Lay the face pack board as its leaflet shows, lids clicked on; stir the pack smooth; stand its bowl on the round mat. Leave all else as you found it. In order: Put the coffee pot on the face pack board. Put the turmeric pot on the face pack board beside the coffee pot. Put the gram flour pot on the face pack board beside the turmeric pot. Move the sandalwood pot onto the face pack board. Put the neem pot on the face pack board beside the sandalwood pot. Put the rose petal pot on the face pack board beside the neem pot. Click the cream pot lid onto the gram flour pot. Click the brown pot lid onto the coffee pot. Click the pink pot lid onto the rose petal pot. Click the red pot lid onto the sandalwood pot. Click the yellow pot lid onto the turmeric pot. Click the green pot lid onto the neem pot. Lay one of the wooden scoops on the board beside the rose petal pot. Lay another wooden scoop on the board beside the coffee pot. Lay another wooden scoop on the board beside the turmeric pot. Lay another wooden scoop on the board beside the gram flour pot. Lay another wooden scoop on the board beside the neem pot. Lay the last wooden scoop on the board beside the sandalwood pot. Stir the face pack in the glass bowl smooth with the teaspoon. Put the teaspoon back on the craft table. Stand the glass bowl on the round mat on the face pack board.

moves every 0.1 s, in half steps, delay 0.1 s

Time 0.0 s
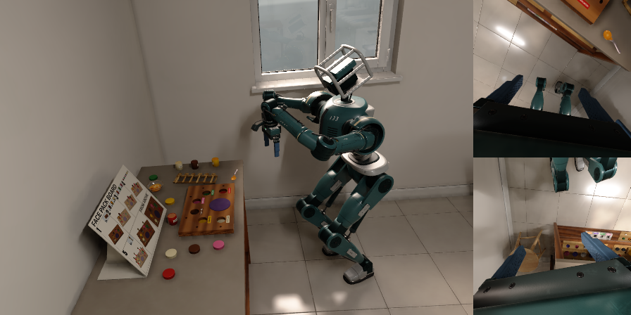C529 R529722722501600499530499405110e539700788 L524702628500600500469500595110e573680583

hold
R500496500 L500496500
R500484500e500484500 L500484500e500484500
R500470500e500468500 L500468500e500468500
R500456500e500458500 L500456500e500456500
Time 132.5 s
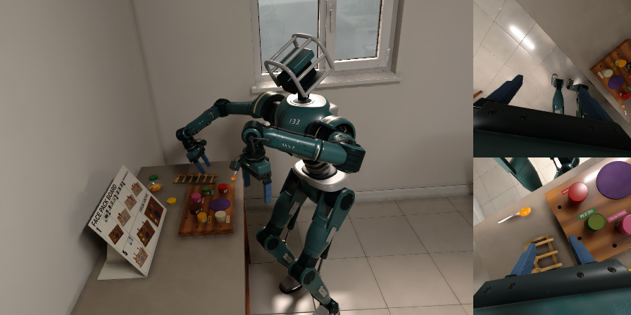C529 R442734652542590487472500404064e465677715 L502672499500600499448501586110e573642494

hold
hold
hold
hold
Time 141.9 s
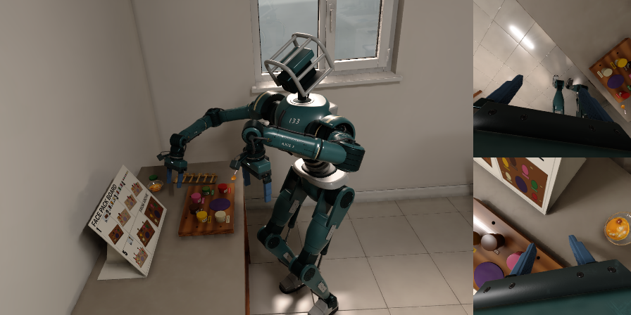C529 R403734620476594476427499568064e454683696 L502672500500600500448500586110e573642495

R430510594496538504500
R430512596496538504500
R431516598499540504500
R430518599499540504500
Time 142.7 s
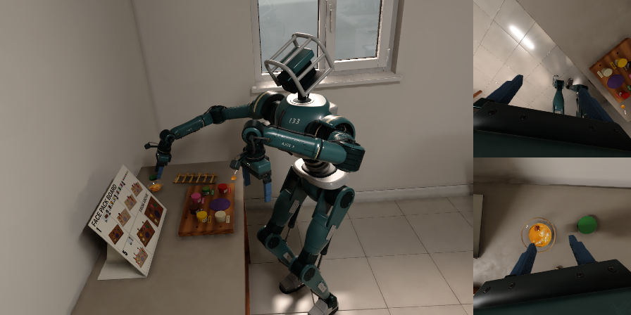C529 R373741660460591490474499597064e459683705 L502672500500600500448500586110e573642495

R438530579500534506500
R448530569499528504500
R466524545500518503500
R481516523500510503500
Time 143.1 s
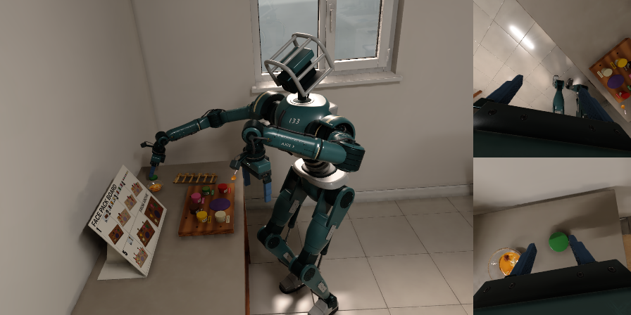C529 R361748676456590499497500600064e456685699 L502672500500600500448500586110e573642495

R492508506
R497502503501502501500
hold
hold
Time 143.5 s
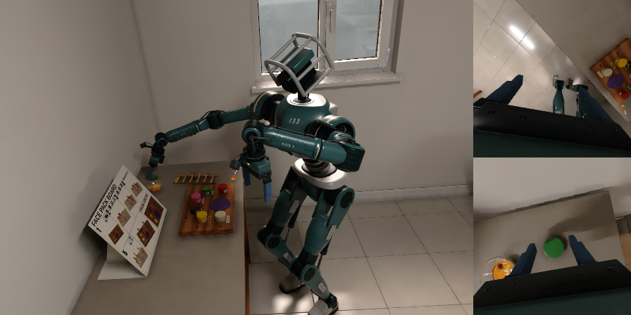C529 R360749678455590501500499600064e455686697 L502672500500600500448500586110e573642495

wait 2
R503506500
R504514501
R506524503
R506528503
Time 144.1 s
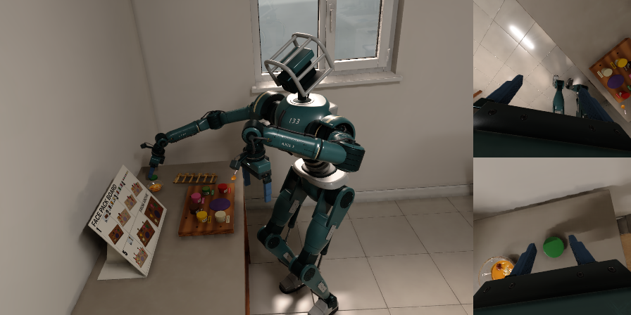C529 R360750678455589501500499600064e456687697 L502672500500600500448500586110e573642495

R504526501
R504520501
R501510499
hold
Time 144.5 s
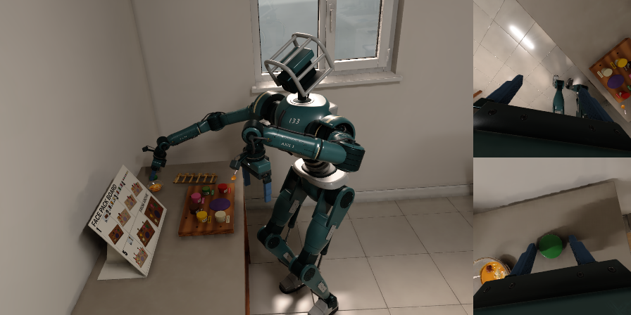C529 R361756678455590501500499600064e456689697 L502672500500600500448500586110e573642495

hold
R500500500500500500471
hold
hold
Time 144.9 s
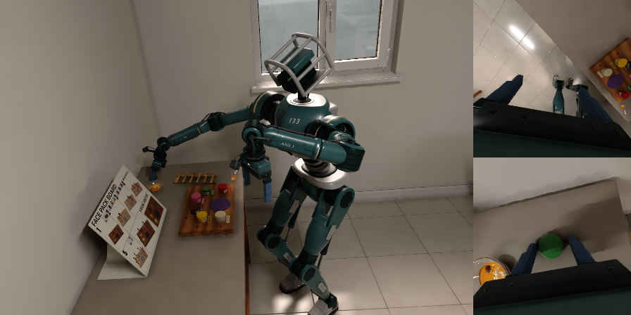C529 R361756678455589501500499600058e456689696 L502672500500600500448500586110e573642495

hold
hold
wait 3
R504490498
R510478493
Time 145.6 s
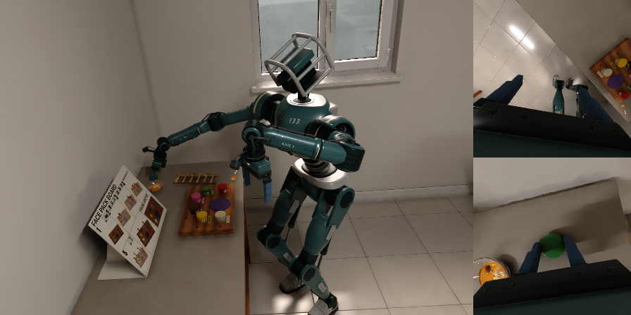C529 R361756678455589501500499600045e456689696 L502672500500600500448500586110e573642495

R525468480
R546462466e518472551
R570464453
R585468446
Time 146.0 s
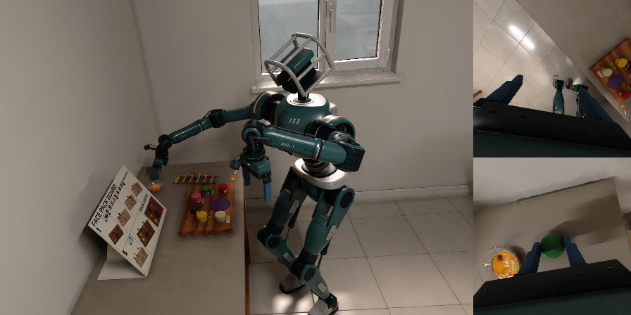C529 R366750674455589501500499600045e458685703 L502672500500600500448500586110e573642495

R595472438
R595474436
R592480433
R590482431499502499500
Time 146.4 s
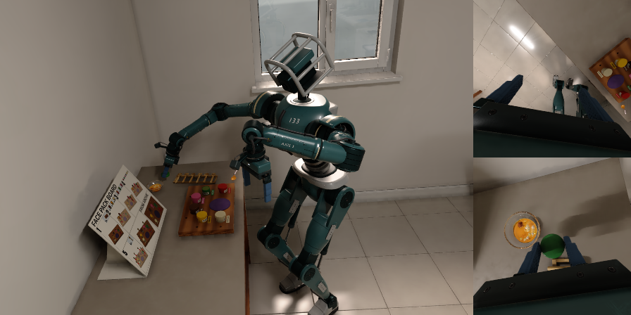C529 R385744662455589501500499600045e463681713 L502672500500600500448500586110e573642495

R592484433
R593484431
R596488431
R596488431
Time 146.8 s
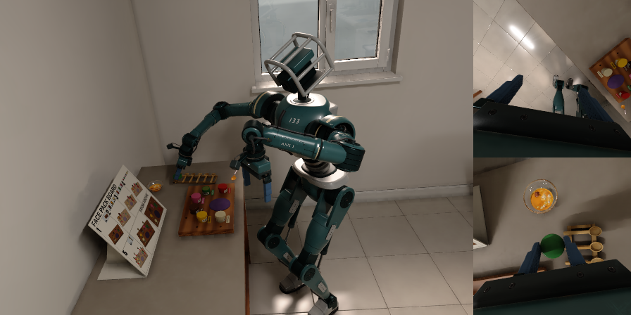C529 R404740648455589501501499600045e464681714 L502672500500600500448500586110e573642495

R595492433e482514469
R593494431e478518459
R592498433501502499500e476526452
R588502437e479534447
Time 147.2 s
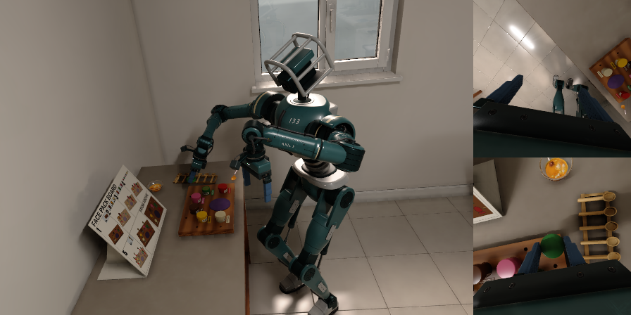C529 R423738634455589501501499600045e461684709 L502672500500600500448500586110e573642495

R571510449e483530454
R552518463
R531518479
R514516491
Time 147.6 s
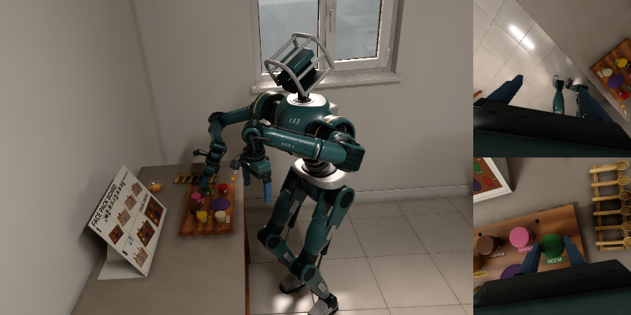C529 R438740624455589502502499600045e458690699 L502672500500600500448500586110e573642495

hold
hold
hold
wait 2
R499502501499500501500
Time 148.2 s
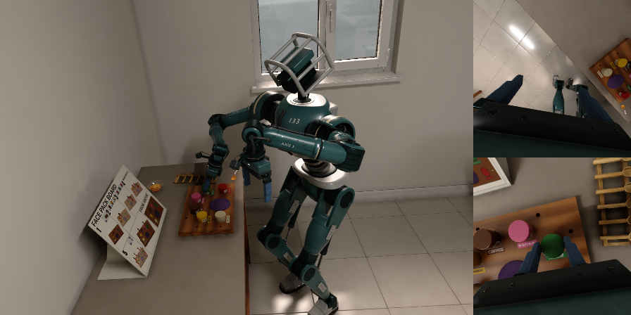C529 R440742623456590502502499600045e458691698 L502672500500600500448500586110e573642495

R499506501
R500510500
R500510500
R501512499
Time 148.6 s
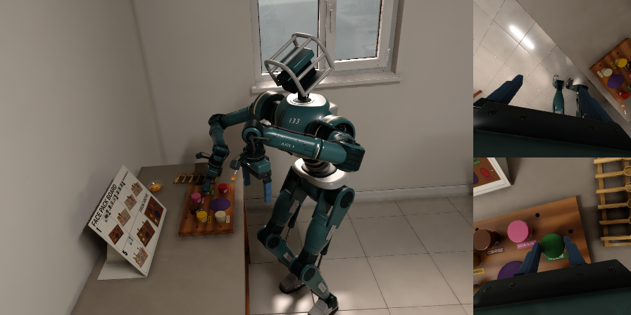C529 R440743623455589501502500600045e458692698 L502672500500600500448500586110e573642495

R500512500
R500510500
R501508501
R501508501500500497519
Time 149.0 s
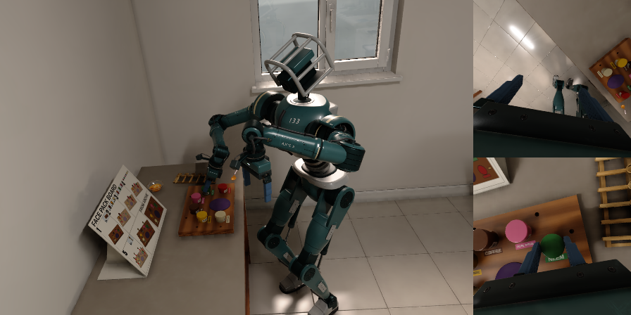C529 R440744623455589501502500600045e458692698 L503672500500600500448500586110e573642495

hold
hold
hold
hold
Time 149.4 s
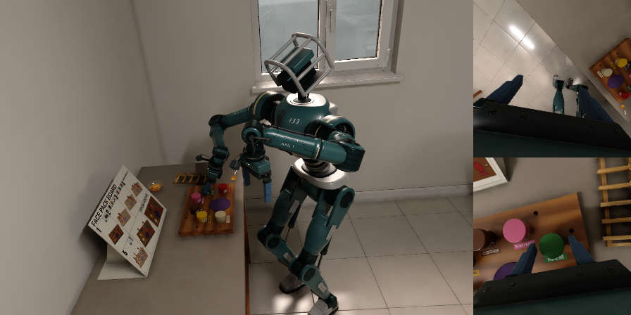C529 R440746623456590501502499600064e458693698 L502672500500600500448500586110e573642495

hold
R500486500
R497472500499498501500
R484460496500494503500
R466456495502486504460
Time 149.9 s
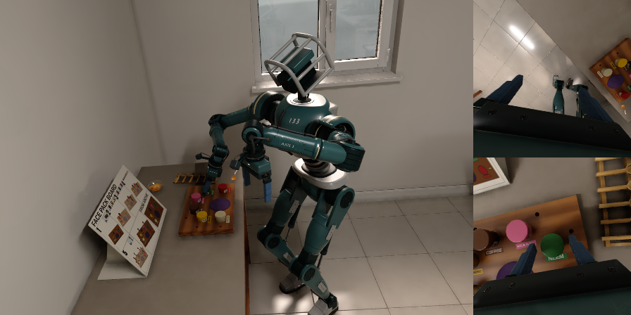C529 R440743623455590501501500600064e458692699 L502672500500600500448500586110e573642495

R437462487499476507460
R413476484499464510460
R398492480499458513468
R391500478497452514500
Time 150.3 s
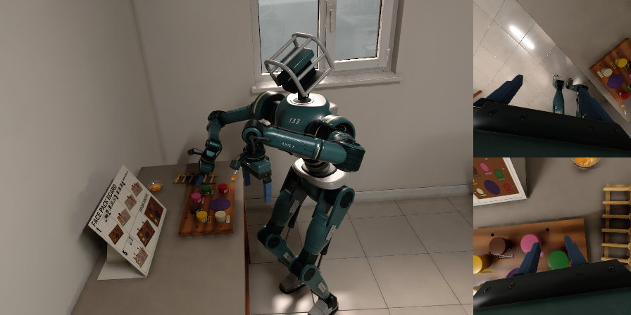C529 R428736620452587493485500599043e457687701 L502672500500600500448500586110e573642495

R391506484495450514500
R394508498492450514500
R407514525490450513500e515480536
R422520550492452512500e521478545
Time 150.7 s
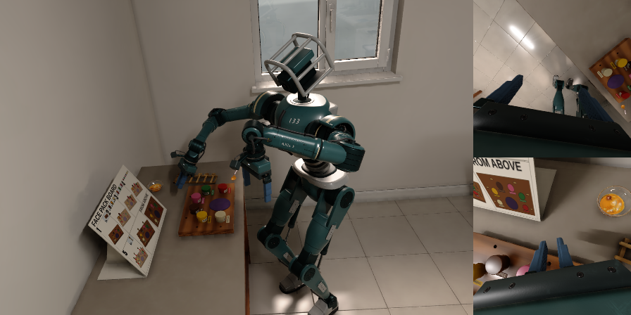C529 R407736617450582474453499588020e458685704 L502672500500600500448500586110e573642495

R442520566490454510500e527478550
R459520572490456510500
R480516575490460510500
R502516574490462507500
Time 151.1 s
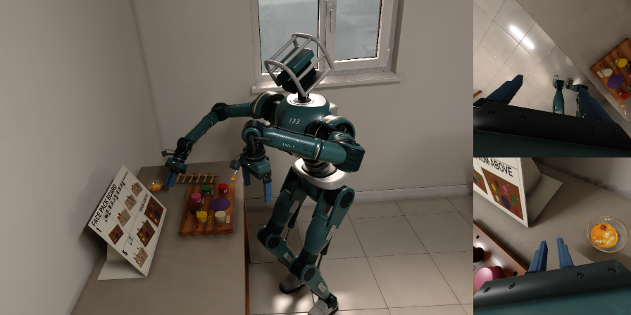C529 R394740630456577453427500568020e463681713 L502672500500600500448500586110e573642495

R516516573490462507500
R527518576490460507500
R537518580490460504500e538504536
R543516580489458503500e533506529
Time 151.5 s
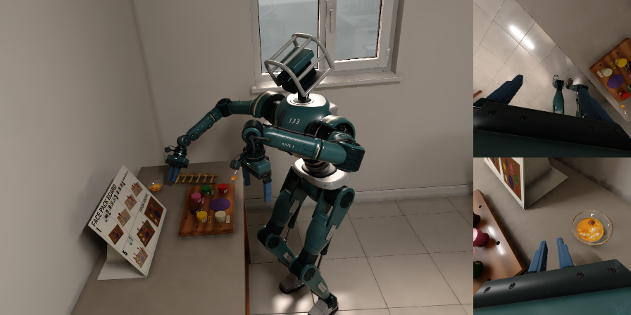C529 R396744645467571438411500546020e470679721 L502672500500600500448500586110e573642495

R546514577489458503500
R537508566490466504500
R526504545492476503500
R515502525
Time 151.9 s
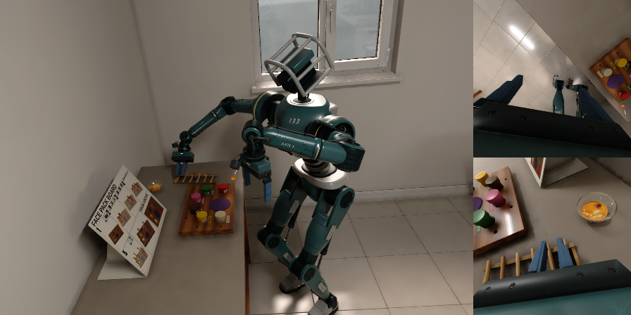C529 R405746662484565426402500521020e476678726 L502672500500600500448500586110e573642495

R506502508
R501502501500498500500
hold
hold
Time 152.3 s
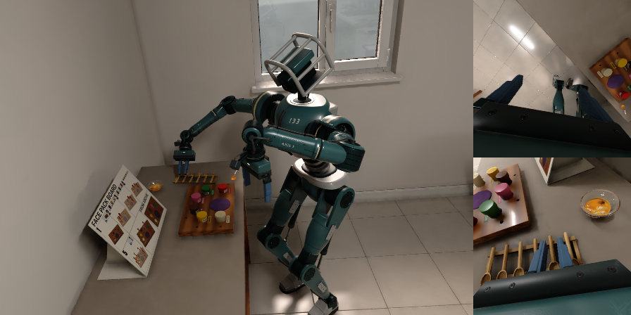C529 R407747665488564424401500515020e476678727 L502672500500600500448500586110e573642495

R501502499
R504508501
R506518503
R507528504500502500500
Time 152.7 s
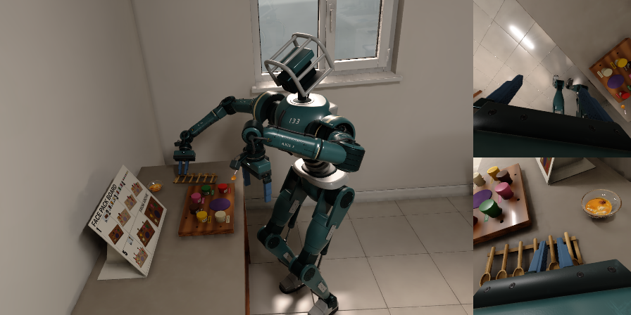C529 R407747665488564424401500515020e476679727 L502672500500600500448500586110e573642495

R507534501
R504528501
R503520500
R500510500
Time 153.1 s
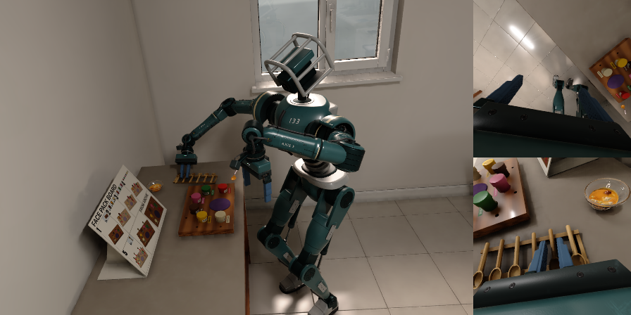C529 R408753665488564424401500516020e476681726 L502672500500600500448500586110e573642495

hold
hold
R500498500500500500480
hold
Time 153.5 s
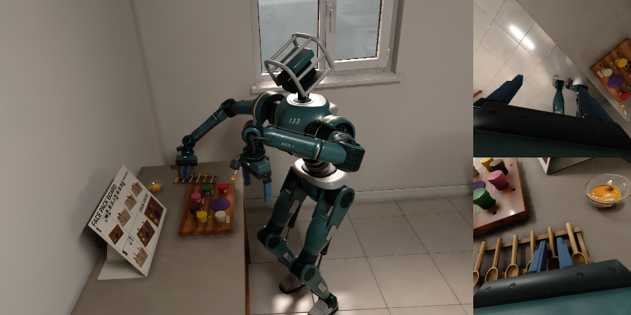C529 R408755665488564424401500516020e476682726 L502672500500600500448500586110e573642495

R500500500
hold
hold
hold
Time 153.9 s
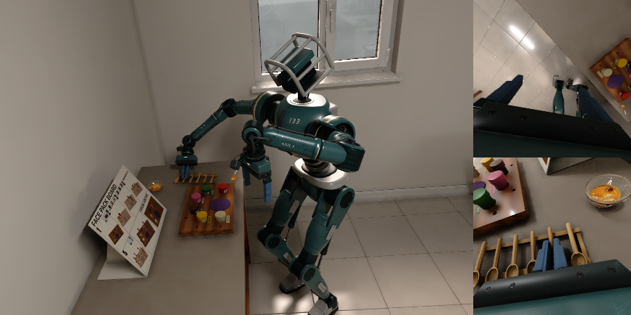C529 R408755665488564424401500516007e476682726 L502672500500600500448500586110e573642495

R499494499501500501500
R497486494503500506500
R490476485506500517500
R482474475509500528500
R474474461517498543500
